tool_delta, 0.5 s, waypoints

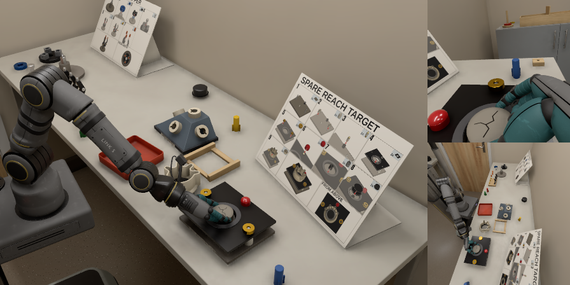R 8 806 838, 68 62 39, 50 -1 -87, 34, tips 13 6 105, 13 69 105, 5 37 59. Base. Camera 870, -1 58 82, 100 1 0

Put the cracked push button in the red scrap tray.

R539490466499500501485t500515499i501486498m501500496
